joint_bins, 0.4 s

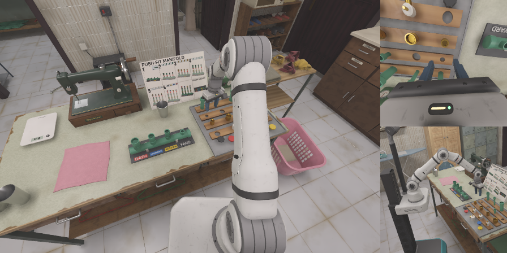R joints -3 48 86 1 47 -30, 671 38 138, -1 1 -100, -55 83 1, 49. Torso joints 580. Camera -1 151 805, 62 1 -78, 1 -100 0

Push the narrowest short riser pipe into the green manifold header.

152 152 81 128 152 104 113 128
